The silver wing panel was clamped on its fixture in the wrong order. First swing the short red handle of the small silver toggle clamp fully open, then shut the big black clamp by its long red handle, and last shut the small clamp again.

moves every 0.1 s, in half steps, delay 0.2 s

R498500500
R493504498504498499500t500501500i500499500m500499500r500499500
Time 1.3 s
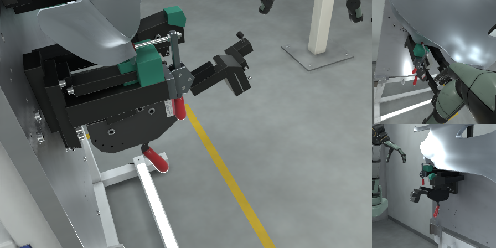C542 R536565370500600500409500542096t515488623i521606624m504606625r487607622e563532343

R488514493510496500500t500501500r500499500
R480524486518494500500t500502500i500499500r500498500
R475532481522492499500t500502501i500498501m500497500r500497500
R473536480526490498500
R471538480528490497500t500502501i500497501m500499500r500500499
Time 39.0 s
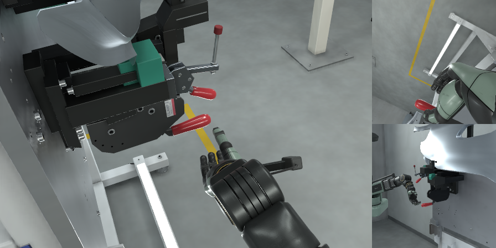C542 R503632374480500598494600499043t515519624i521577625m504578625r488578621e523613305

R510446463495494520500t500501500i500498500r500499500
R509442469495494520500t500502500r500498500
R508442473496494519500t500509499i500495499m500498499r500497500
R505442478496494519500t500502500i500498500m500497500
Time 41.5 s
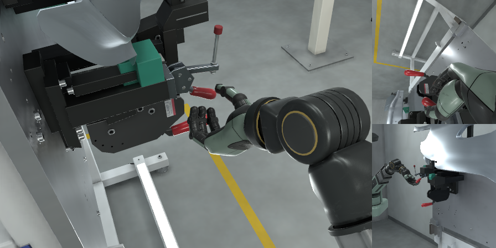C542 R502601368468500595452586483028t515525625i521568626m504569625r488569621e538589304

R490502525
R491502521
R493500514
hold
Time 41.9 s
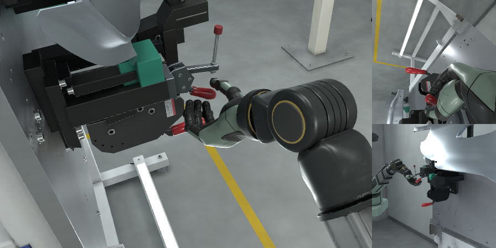C542 R501601373468500595452586483028t515525625i521568626m504568625r488569621e536588308

R497498503
Rt500504500i500496500m500497500r500497500
Rt500505500i500494500m500495500r500496500
Rt500505500i500494500r500496500
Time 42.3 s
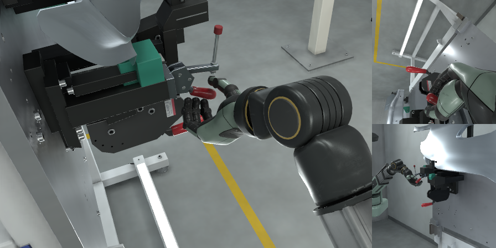C542 R500601374468500595452586483028t515525625i521568626m504568625r488569621e535588310

Rt500502500i500498500m500498500r500496500
Rt500508498i500495499m500498500
Rt500501500i500499500m500499500r499500500
Rt500503499i500497499r500497500
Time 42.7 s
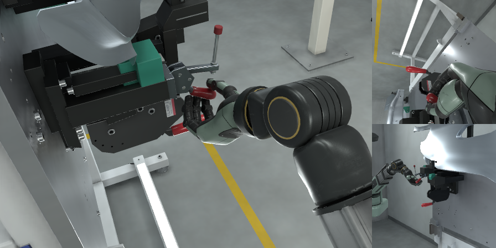C542 R500601374468500595452586483017t515531625i521562626m504564625r488564621e535588310

Rt500507498i500495498m500499499r500494500
Rt501512497i500493498m500498499
Rt501510497r500499500
Rt501511497i499493498m500498500r500497499
Rt501509497i499494498
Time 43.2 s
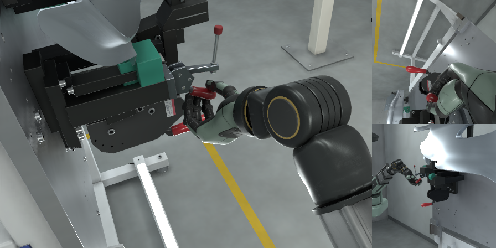C542 R500601374468500595452586483012t515534624i521560625m504562624r488561622e535588310

Rt501507498i500495499m500499500r500497499
R498500499499500504500t501506499i500496499
R496502499498500509500t500505499r500498499
R493506498494500518500t500504499i500497499m500501500
R491508498491500523500t500503499i500498499
R489510497491500529500t501503499i499500500r500499500
R487512497489500531500t501503499i500501500
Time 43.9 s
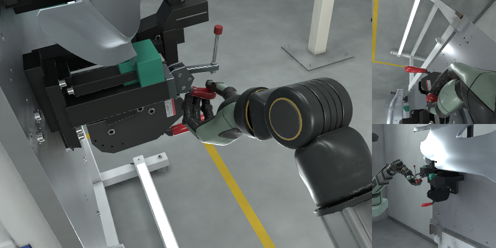C542 R500602374468500595449584483014t515532624i521560625m504561625r487560622e536589310

R486512495490500533500t501506499i500499500
R485512496488500534500t501509498i500498499m500499500r501498499
R485512496488498534500t501512497i500496499
R483510496488498534500
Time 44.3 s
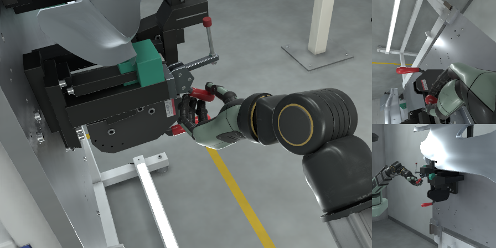C542 R498603374468500595435573478017t515529625i521559625m504562625r487560622e538593311

R482510494488498534500t501510498i500498500
R482508494488500534500t501508498
R482508494488500536500r500499500
R482508494488500534500t500506499i500499500
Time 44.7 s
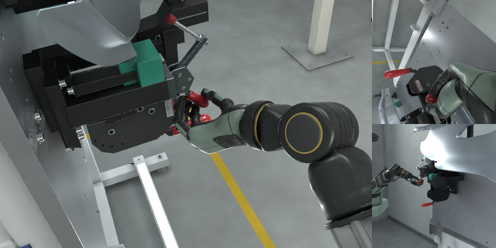C542 R496605373468500595423557473014t515530624i521558625m504561625r488560622e539597311

R482506494488500534500t500504499m500501500
R480504495488500534500t500503499i500500499
R480504495488500536500
R480502495490498533500i500501500
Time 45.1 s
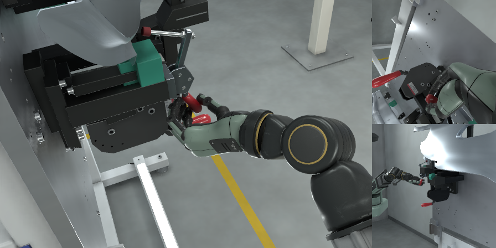C542 R494606372468500595413539470015t515530625i521558625m504562625r488560622e540602310

R480502495490498533500t501507498i500499500
R481500496490500533500t501512497i500497499m500498499r500498499
R483500496489500529500t501514496i500495498
R486498495492500525500m500498499
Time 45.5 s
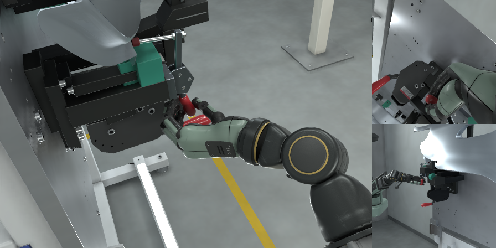C542 R491606371467500595407519468016t515529624i521559625m504562625r488559622e540607310

R489498497494500518500t501513497
R489498497497500511500i499495499
R489500497m500499500
R487500497t501512497i499496499
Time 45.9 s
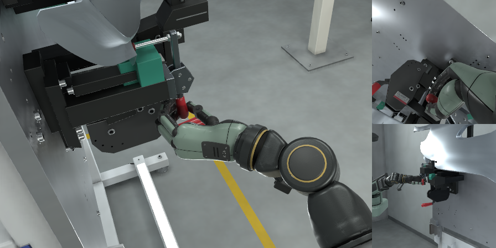C542 R489606370468500595405503468012t515532624i521558624m504560624r488559621e539611309

Rt501510497i500498499m500501500r500499500
Rt501508498i500501500m500502501
Rt501507498
hold
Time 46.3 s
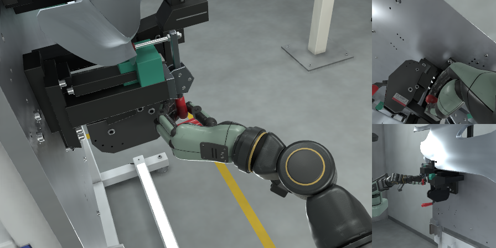C542 R488606370468500595405500468013t514530625i521556624m504560624r488558621e539611309

Rt501504500i500504501m500500501r500504500
Rt501505500
R491498498t501506499
R491498498500500500500t501508498
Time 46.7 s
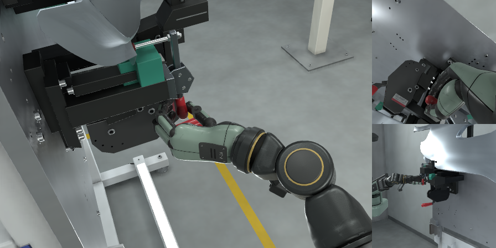C542 R488606370468500595405500468018t514527625i521559625m504562625r488560621e539611309

R489498497t501510498
R486498495t501511498
R485498496t501512498
R485500496t501514497
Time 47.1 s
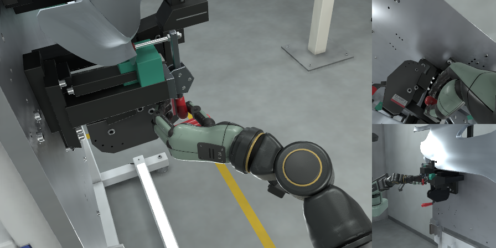C542 R487606370468500595405499468020t515526626i521561625m504561626r488562621e538611309

R486500495t501517496
Rt501519496
Rt501521495
Rt501523494
Rt501524494
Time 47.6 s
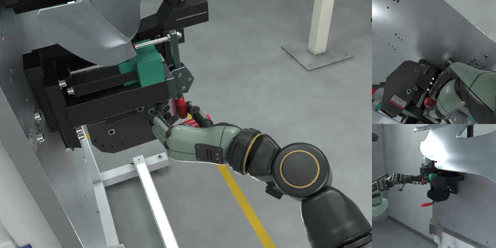C542 R486606369468500595405499468023t515523626i521561625m504561626r488562621e537611308

Rt501525493
R489500497t502526492
R493498498t502526492
R500498498t502526492
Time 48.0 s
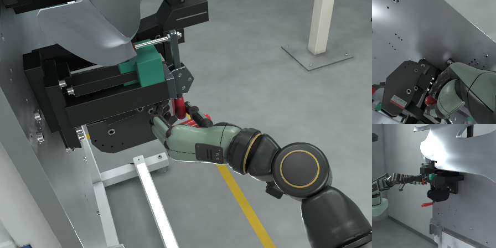C542 R486606370468500595405499468020t515526625i521561625m504561626r488562621e537611309

R504498499t502526491
R506500501t502525491
hold
hold
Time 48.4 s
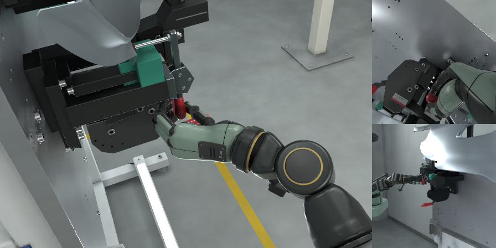C542 R488606370468500595405499468013t515533624i521561625m504561626r488562621e538611309

hold
Rt502517494
hold
Rt502516494
Rt502512495i501503500m500503500r500503500
Rt501508496i501506500m500505500r500505500
R496500493t502509496i500503500m500502500r500502500
R498500490t501505497i500504500m500504500r500504500
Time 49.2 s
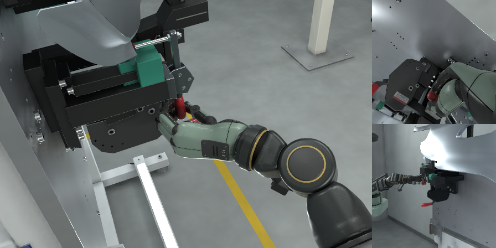C542 R489606371468500595405499468011t515536623i521562625m504562626r488563621e539611310

R501500487t502506497i499500500m500501500r500501500
R502500481t502501498i500504500m500505500r500504500
R504500474t501503498i500501500m500501500r500501500
R507500469t501498499i500504500m500504500r500504500
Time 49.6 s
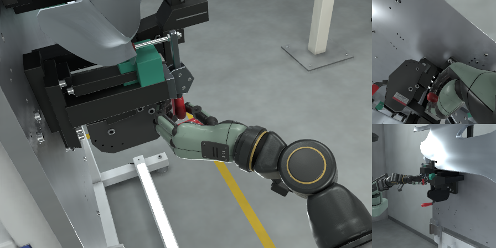C542 R488606370468500595405499468018t515534623i521567625m504567626r488567621e539611309

R510498465i500501500m500501500r500502500
R514498464501500496500t500491502i500505500m500505500r500505500
R519496460502500493500t499491503i500502500m500502500r500502500
R524496461504500493500t499489502i500505500m500505500r500504500
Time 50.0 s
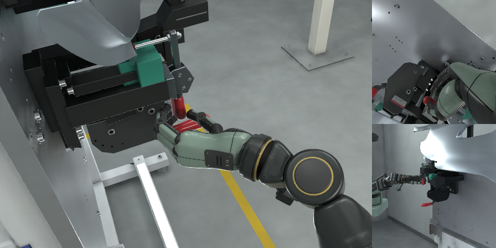C542 R490606366468500595405500468023t516532622i521570625m504570626r488571621e541612305

R527492467504500491500t499494501i500501500m500502500r500501500
R532490472502500491500t500493500i500504500m500505500r500505500
R536488477502500491500t500498500i500501500m500501500r500501500
R542484479502500491500t500495500i500504500m500503500r500504500
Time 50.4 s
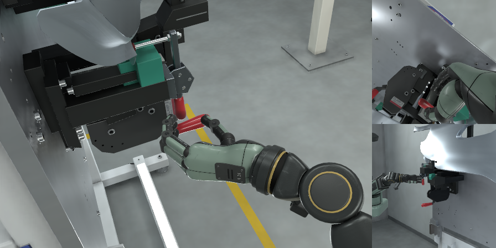C542 R493606359468500595405504468038t515521624i521574625m504574626r488574622e544611299

R546484485504500491500t500498500i500502500m500501500r500501500
R551480492504500491500t500495500i500505500m500505500r500505500
R553478498504500491500t500498500i500502500m500502500r500502500
R554476503502500491500t500495500i500504500m500504500r500505500
